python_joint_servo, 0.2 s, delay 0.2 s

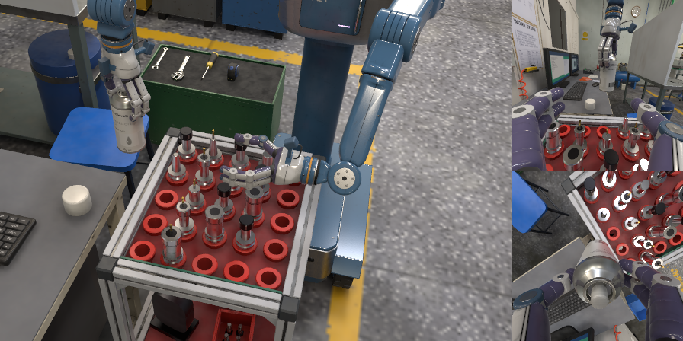R joints 143 23 77 -20 -64 -66, 595 -391 289, 1 0 -100, 49 87 0, 57, tips 0 -37 145, 12 37 146, -12 37 146. L joints 102 -14 57 102 -83 -46, 640 -135 244, -1 -100 1, -100 1 1, 96, tips 0 57 146, 12 -56 147, -12 -56 147. Torso joints 680. Camera 1460 45 1038, -70 -11 -70, -21 97 6
right.servo_j([2.500, 0.402, 1.344, -0.350, -1.113, -1.153])
right.gripper.move(0.057)
right.move_thumb(0.000, -0.037, 0.145)
right.move_index(0.012, 0.037, 0.146)
right.move_middle(-0.012, 0.037, 0.146)
left.servo_j([1.784, -0.244, 0.995, 1.776, -1.448, -0.810])
left.gripper.move(0.096)
left.move_thumb(0.000, 0.057, 0.146)
left.move_index(0.012, -0.056, 0.147)
left.move_middle(-0.012, -0.056, 0.147)
torso.move(0.680)

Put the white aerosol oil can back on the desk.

right.servo_j([2.473, 0.606, 1.303, -0.524, -1.103, -1.219])
right.gripper.move(0.043)
right.move_thumb(0.000, -0.003, 0.134)
right.move_index(0.012, 0.009, 0.139)
right.move_middle(-0.012, 0.009, 0.139)
left.servo_j([1.781, -0.242, 0.992, 1.774, -1.449, -0.809])
left.gripper.move(0.097)
left.move_thumb(0.000, 0.058, 0.145)
